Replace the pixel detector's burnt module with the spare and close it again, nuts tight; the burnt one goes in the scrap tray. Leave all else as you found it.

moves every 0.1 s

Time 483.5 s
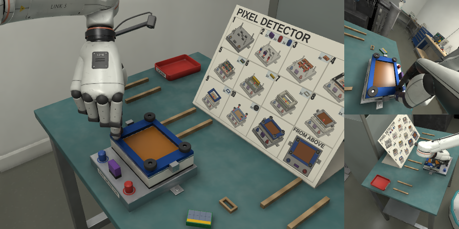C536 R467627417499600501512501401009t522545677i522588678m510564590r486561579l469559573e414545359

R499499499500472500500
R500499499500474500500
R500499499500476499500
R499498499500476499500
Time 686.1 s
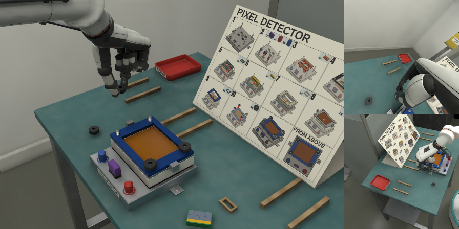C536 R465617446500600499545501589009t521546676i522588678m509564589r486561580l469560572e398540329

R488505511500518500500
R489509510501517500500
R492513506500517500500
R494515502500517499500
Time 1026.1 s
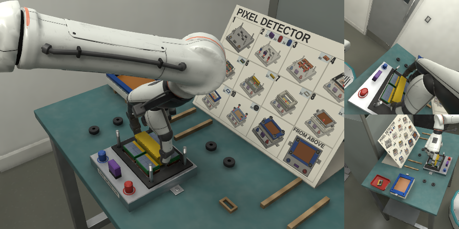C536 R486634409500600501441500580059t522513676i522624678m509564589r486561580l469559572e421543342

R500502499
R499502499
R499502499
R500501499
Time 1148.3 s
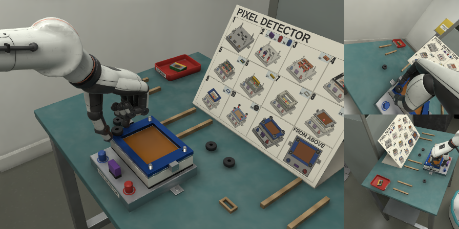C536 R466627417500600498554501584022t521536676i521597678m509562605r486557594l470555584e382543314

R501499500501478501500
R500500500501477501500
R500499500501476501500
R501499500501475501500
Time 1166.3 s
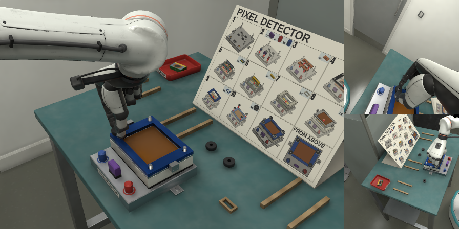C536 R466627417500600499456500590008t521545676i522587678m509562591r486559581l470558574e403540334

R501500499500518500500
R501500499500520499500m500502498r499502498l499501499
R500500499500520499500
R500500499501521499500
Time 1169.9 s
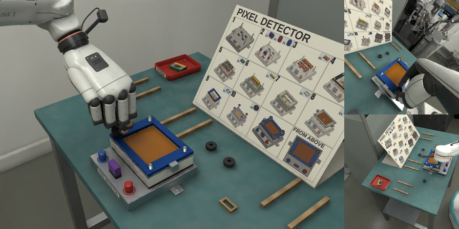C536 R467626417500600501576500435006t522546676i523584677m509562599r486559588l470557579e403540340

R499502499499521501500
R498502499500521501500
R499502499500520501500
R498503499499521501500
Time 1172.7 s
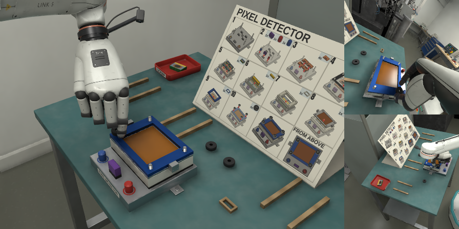C536 R468626417501600500527500404018t521538676i522594678m509562603r486556592l470556582e411543355

Ri499506500m500500503r500501502l500500502
Ri500502500l500500502
hold
Rl501499501
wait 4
R499500499500501501500
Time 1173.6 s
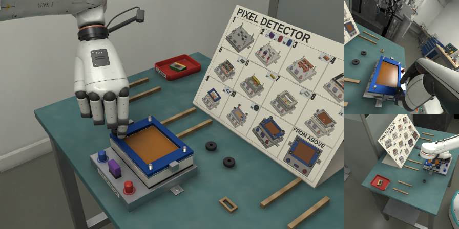C536 R468626417501600500527500404022t521536677i522597678m509562605r486557594l470555585e411543355

hold
hold
hold
R499500499500499500500
R496502498500496500500
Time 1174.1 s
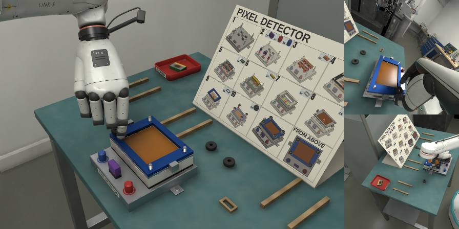C536 R468626417500600500527500404022t521536677i522597678m509562605r486557594l470555585e411544355

R494503498501492500500
R495502498501490500500
R496501498500489500500
R498502499500488500500
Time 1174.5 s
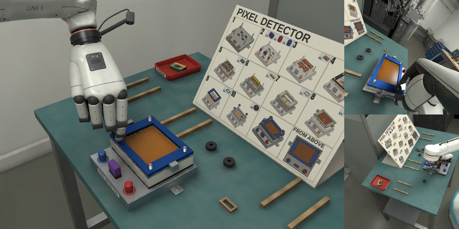C536 R466627417499600501538501408022t521536677i522597678m509562605r486557594l470555585e408542351

R499502499500489500500
R500502499500491500500i499500500
R501502499500493500500
R500500499500500500500
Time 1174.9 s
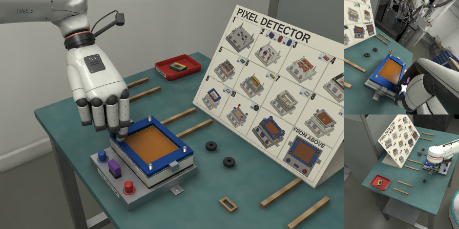C536 R465628416499600500552500415022t521536677i522597678m509562605r486557594l470555585e407541348

hold
R501500500
hold
hold
hold
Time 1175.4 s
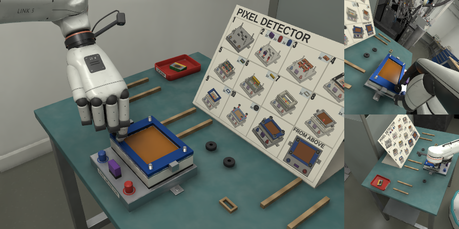C536 R465628416499600500551500414022t521536677i521597678m509562605r486557594l470555585e407542349

hold
hold
hold
hold
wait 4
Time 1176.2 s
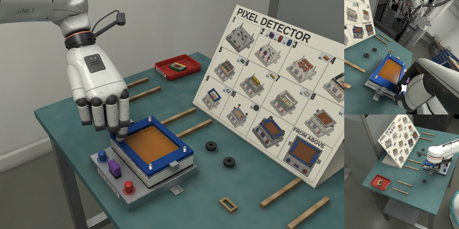C536 R465628416499600500551500414022t521536677i521597678m509562605r486557594l470555585e407542349

hold
hold
hold
hold
hold
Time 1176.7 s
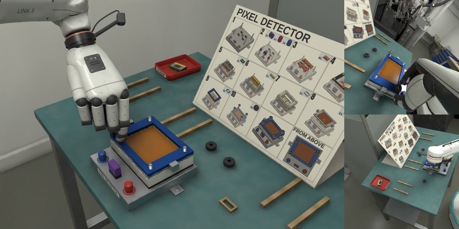C536 R465628416499600500551500414022t521536677i521597678m509562605r486557594l470555585e407542349

hold
R501498500
hold
R502498499
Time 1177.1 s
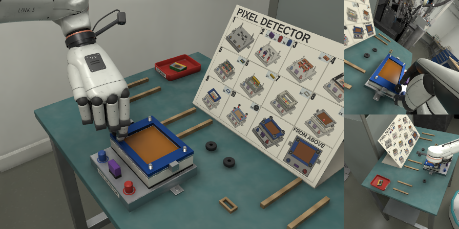C536 R466628417499600500551500414022t521536677i521597678m509562605r486557594l470555585e407542349

R502499499
hold
R501499500
hold
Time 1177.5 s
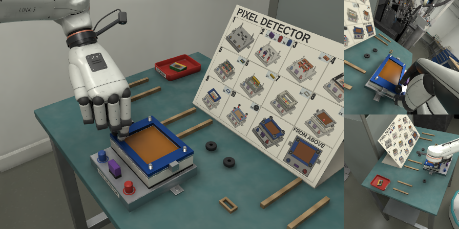C536 R466627417499600500551500414022t521536677i521597678m509562605r486557594l470555585e407542349

hold
R500500499
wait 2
Rt500503500i500499500
Rt500505500i500496500
Rt500505500
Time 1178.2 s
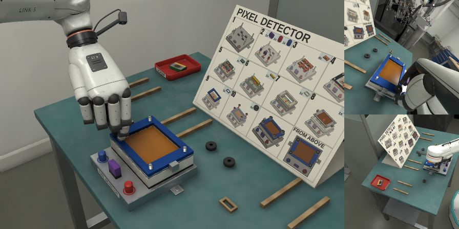C536 R466627417499600500551500414020t521538677i521596678m509562605r486557594l470555585e407542349

Rt500505500i500496500
Rt500504500i500496500
Rt500504500i500496500
Rt500504500i501496500
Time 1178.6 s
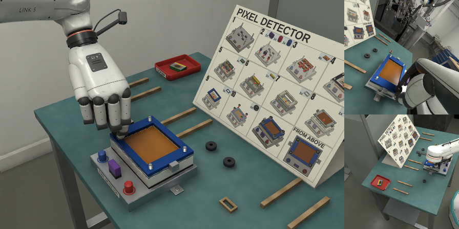C536 R466627417499600500551500414012t521543677i521591678m509562605r486557594l470555585e407542349

Rt500503499
Rt501511497i502490497m500499497r500500497l500501497
Rt502519494i503482494m500500495r500500496l500500496
Rt502522493i503479493m500500495r500500496l501500496
Rt502522493i503479493m500500495r500500496l501501496
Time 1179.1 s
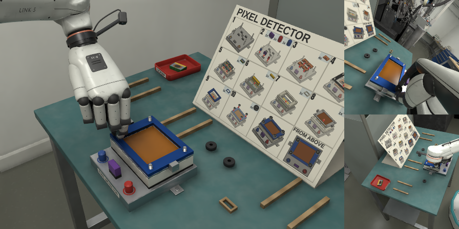C536 R466628417499600500551500414008t521546676i522589678m509562601r486557590l470556581e407542349

Rt502523492i503477492m500500496r500500496
Rm500500496r500501496l500501497
Rt503524492i504477492m500500496r500501496l500501497
Rm500500496r500501496l500501497
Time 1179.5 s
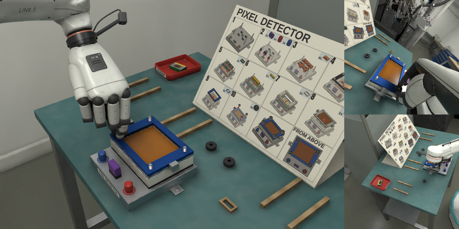C536 R466628417499600500551500414008t521546676i522589678m509562596r486558585l471557577e407542349

R501499499500502500500m500500496r500501496l500501497
R501499499500504500500m500501496r500501497
R500499499500505500500r500502497l499501498
R500500499500507500500
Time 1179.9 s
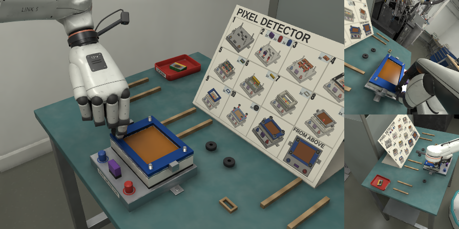C536 R466627417499600500547500412008t521546676i522589678m509563590r486560581l470559573e408542350

R501500499500508500500t503521493i503479493m500501499r499502498l500501499
R500499499500508500500t503514496i502487496m500501499
R500500499500508500500
R501500499500508500500
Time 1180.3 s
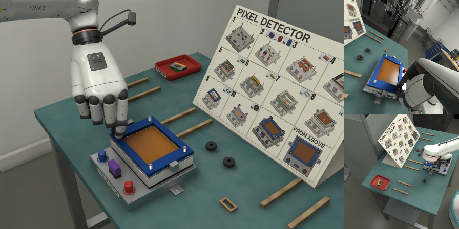C536 R466628417500600500536500407009t520546676i522588677m509564589r485561579l469560572e409543353

R501499498500508500500
R500500498500508500500t506517495i502484495
R500500499500508500500t506519495i502483495
R500499499500508500500t507522494i503481494
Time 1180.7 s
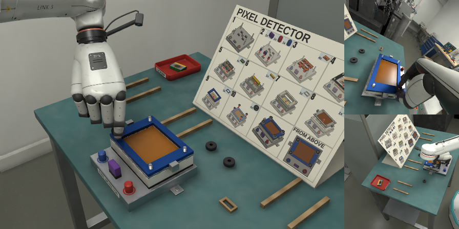C536 R466628417500600500524500403009t519546676i522588677m509564589r485561579l469560572e411544356

R500499499500508500500t508524493i503479493
R500500499500508500500t508524492
R500500498500508501500i503479493
R500500498500508501500t509524492
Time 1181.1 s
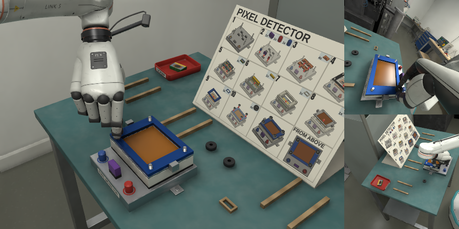C536 R466628417500600500514500401008t518547676i522587677m509564589r485561579l469560572e413544358

R500500498500506500500
R500500498500503500500
R500500498500502500500
R500500498500502500500t511524492i502480493
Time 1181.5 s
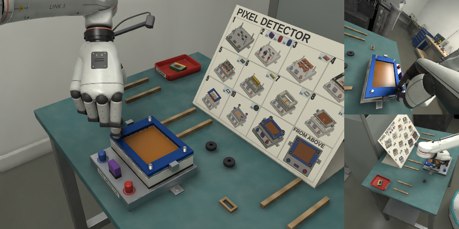C536 R466628417500600500507500400008t518546676i523587677m509564589r485561579l469560572e413545359

hold
R500500498500502500500
hold
hold
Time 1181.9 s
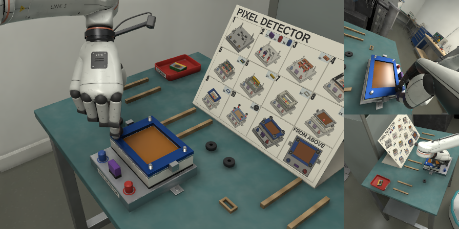C536 R466627417500600500505500400008t518546676i522587677m509564589r485561579l469560572e414545359

Rt512525492
hold
hold
hold
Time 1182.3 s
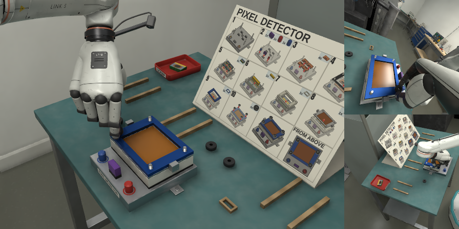C536 R466627417500600500505500400008t519546676i522587677m509564589r485561579l469560572e414545359

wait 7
Rt512534487i504473490
Rt513536485i505471488
Rt512537485
Ri505470488
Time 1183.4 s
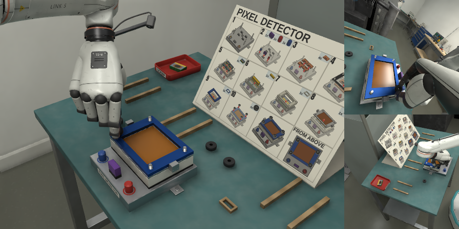C536 R466627417500600500505500400007t521547676i523586677m509564589r485561579l469560572e414545359

R501501498500501500500
R501501498500503500500
R501501498499504500500
R501501499499505500500
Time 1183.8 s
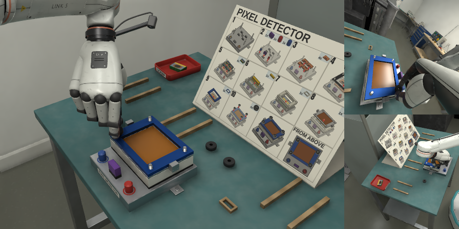C536 R466627417500600500502500400007t521546676i522586677m509564589r485561579l469560572e414545359

R501501498500505500500
R501501498500505500500
R501501498500505500500
R501501498500505500500
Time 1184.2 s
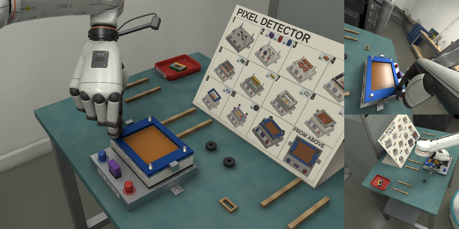C536 R466627417500600500495500400007t521547676i522587677m509564589r485561579l469560572e415546360

R501501498500506500500
R501501499500506500500
R501501499500505500500
R501501498500505500500
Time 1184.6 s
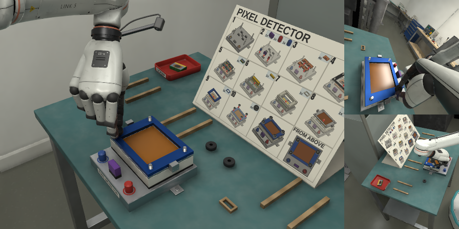C536 R466627417500600501488501401007t521547676i522587677m509564589r485561579l469560572e416546361

R501501498499505500500
R501501498499505500500
R501501498500505500500t513536486
R501501498500505500500
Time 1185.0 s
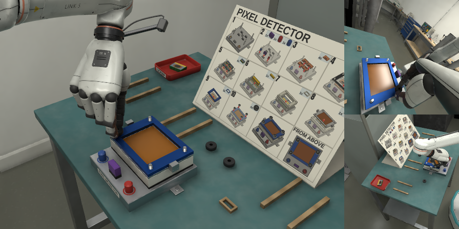C536 R466627417500600500482500402007t520547676i522587677m509564589r485561579l469560572e417547362

R501501498500505500500
hold
hold
hold
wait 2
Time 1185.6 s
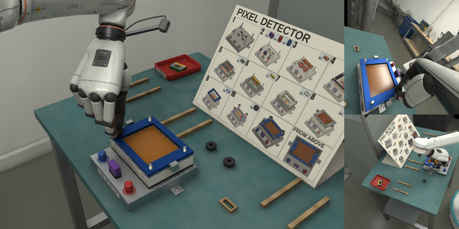C536 R466627417500600501477501403007t521547676i522586677m509564589r485561579l469560572e418547362

hold
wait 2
Rt512534487i505472489
Rt512529489i504476491m500500501r500500501l500500501
R500500499500500500500t500521492i503480493m500499502
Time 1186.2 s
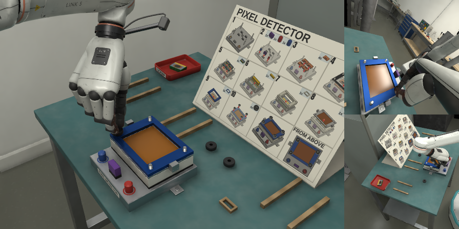C536 R466626417500600501477501403000t527556674i523580675m509564589r485561579l469560572e417547362

Rt497515494i503484494m500499503r500499502l501499502
Rt497516494i503483494
Rt498517493i503482493
Rt498518493i503481493
Rt498519492i503480492
R500500499500500500500
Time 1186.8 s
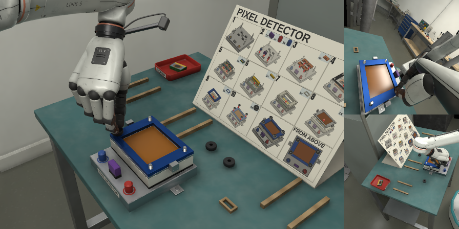C536 R466626417500600500477500403000t526556674i523579676m509563591r486560581l469559574e417547362

Rt498521491i504479491
hold
Rt498523490i504477490m500500499r500501499l500500499
Rt499524490i504476489
R500499499500500500500
Rt499526489i505475489m500501499r500500499
Rt499526488i505474488l500501499
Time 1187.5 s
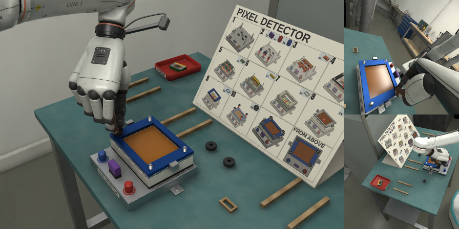C536 R466626417501600500476500403000t526557674i523579676m509563590r486561580l469559573e417547362

hold
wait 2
Rt499525489m500500499r500501499
Rt498518493i499480491m500499502r500500501l501499502
Rt496498499i496497497m500499508r500496505l500500504
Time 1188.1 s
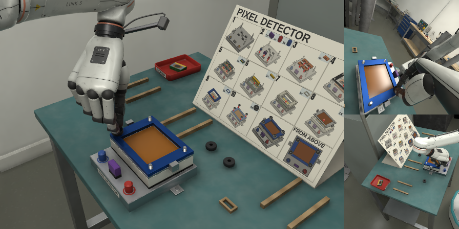C536 R466625417500600500476500403000t526556674i528579676m509564590r486561580l469559573e417547362

Rt495482502i495514501m499498515r500497511l502495508
Rt497478502i496519502m499498511r500498507l501497509
Rt498477503i497518503m500500507
Rt499490501i498507501r500500503l500501504
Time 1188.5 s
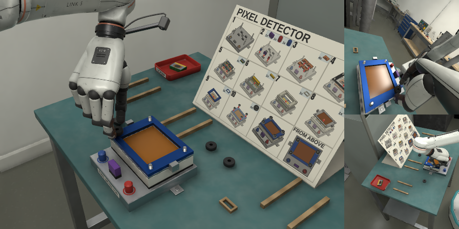C536 R466626417501600500476500403023t521535676i522597678m509561604r486558589l470556582e417547362

Rt500499500l500500502
Ri500499500r500500503
Rt500502500r500500502
Rl501500500
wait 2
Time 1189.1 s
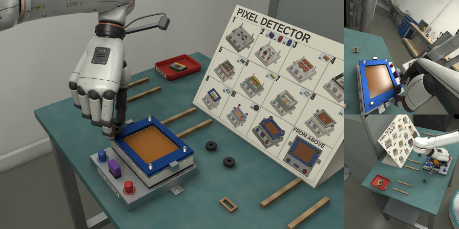C536 R466626417501600500476500403024t521534676i522598678m509562605r486557593l470556584e417547362

R500497499
R500493500501499501500
R500488500
R500485500500499500500
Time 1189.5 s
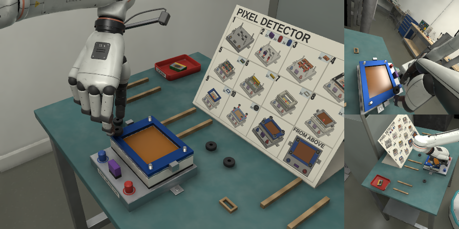C536 R466622417500600501477501403024t521534676i522598678m509562605r486557593l470556584e417547362

R500487500500492499500
R501491499500484500500
R502494498500481500500
R505495498500481500500
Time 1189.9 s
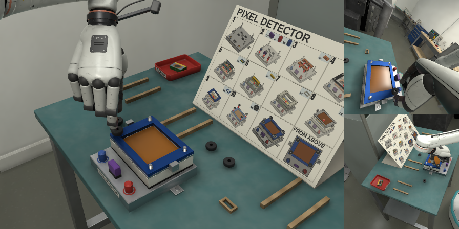C536 R467618417499600501500501400024t521534676i522598678m509562605r486557593l470556584e415545359

R507497498500482500500
R508499498500482499500
R509499497500481499500
R510499497500481499500
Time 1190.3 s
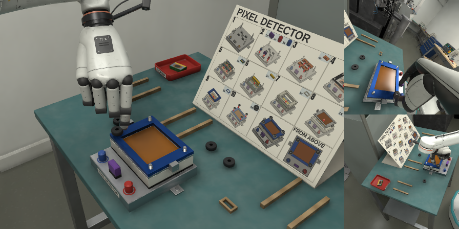C536 R471618416499600500529501404024t521534676i522598678m509562605r486557593l470556584e412544355

R511498497500482499500
R511499497500482499500
R512499497501481499500
R512500497501481500500
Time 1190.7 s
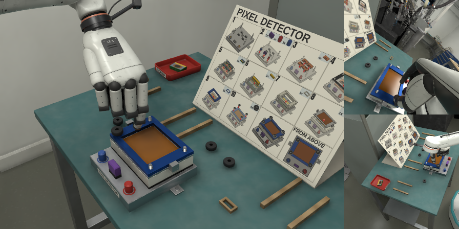C536 R476618416499600500555501417024t521534676i522598678m509562605r486557593l470556584e409542349

R513499497501482499500
R513499497501482499500
R513498497500482499500
R514498497500481499500
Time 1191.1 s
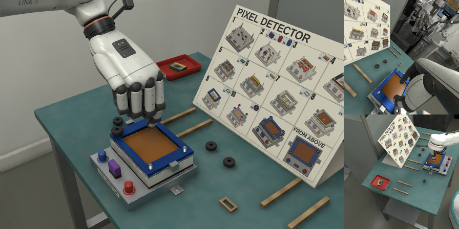C536 R482618415499600500576501436024t521534676i522598678m509562605r486557593l470556584e406541343

R516499497501481499500
R516499496501482499500
R516499497501482499500
R516499497501482499500
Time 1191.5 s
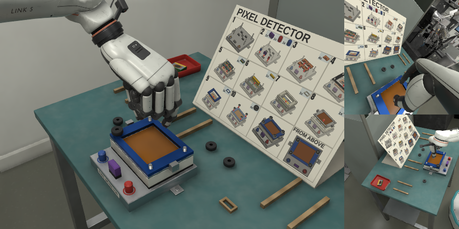C536 R489618414499600500592501460024t521534676i522598678m509562605r486557593l470556584e403540337

R517499498501481499500
R518499498501481499500
R519499497501482499500
R518499496501482499500
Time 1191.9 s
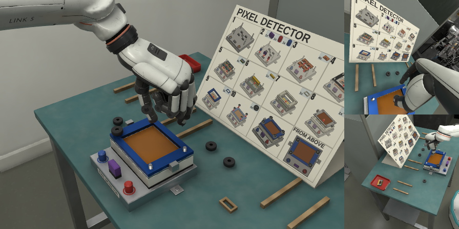C536 R497618414498600499599501488024t521534676i522598678m509562605r486557593l470556584e401540333

R518499496502482499500
R519499495502482499500
R519499495501482499500
R518499496501481499500
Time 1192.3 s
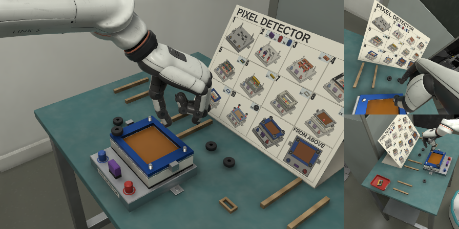C536 R505618413499600499599501517024t521534676i522598678m509562605r486557593l470556584e399540331

R518498497501481499500
R519498496501482499500
R518499496501482500500
R518500496501482500500
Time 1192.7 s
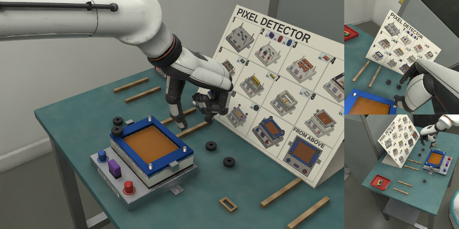C536 R513618411499600499589502545024t521534676i522598678m509562605r486557593l470556584e402540333

R518499496502482499500
R517499496502482499500
R517499496501482500500
R516500497501482500500
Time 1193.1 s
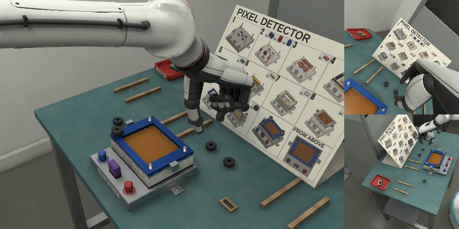C536 R519618410500600499576501565024t521534676i522598678m509562605r486557593l470556584e408540336

R517500497501481500500
R516500498501482500500
R516502498501482500500
R515504497501482500500
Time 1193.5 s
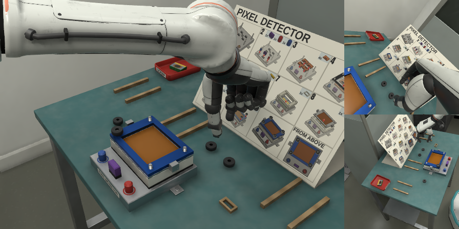C536 R527619410500600499551501586024t521534676i522598678m509562605r486557593l470556584e418542340

R513508498501482501500
R510511499501481501500
R507514499501481500500
R503514499500482500500
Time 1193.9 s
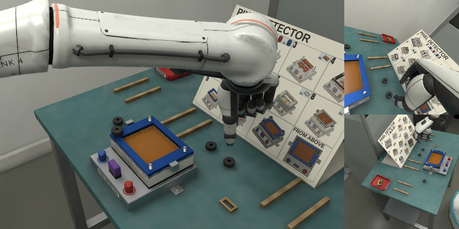C536 R531624409501600500524500597024t521534676i522598678m509562605r486557593l470556584e430546342

R501514500500482501500
R501514501500482501500
R501514501500482500500
R500513500500481500500
